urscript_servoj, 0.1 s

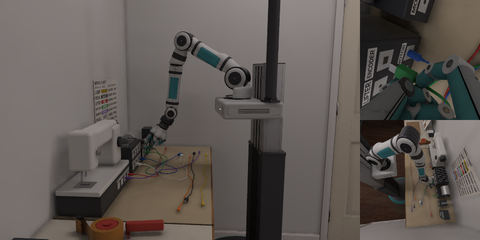R joints 24 50 123 -20 -24 -142, 536 -178 104, 50 -8 -86, -63 65 -43, 23, tips 0 25 113, 7 -3 131, -16 -19 81, -7 7 130, -28 -9 148. Torso joints 814. Base. Camera 384 1657 561, -1 -99 -15, -100 1 0
servoj([0.4273, 0.8747, 2.1463, -0.3450, -0.4209, -2.4844])
rq_move(218)
set_thumb([0.000, 0.025, 0.113])
set_index([0.007, -0.003, 0.131])
set_middle([-0.016, -0.019, 0.081])
set_ring([-0.007, 0.007, 0.130])
set_little([-0.028, -0.009, 0.148])
set_torso([0.814])
set_base([0.000, 0.000, 0.0000])

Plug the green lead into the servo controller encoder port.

servoj([0.4223, 0.8654, 2.1131, -0.4320, -0.3226, -2.4121])
rq_move(241)
set_thumb([0.000, 0.028, 0.107])
set_index([0.001, 0.000, 0.125])
set_middle([-0.013, -0.017, 0.092])
set_ring([-0.001, 0.001, 0.125])
set_little([-0.028, -0.009, 0.147])
set_base([0.000, 0.000, 0.0001])
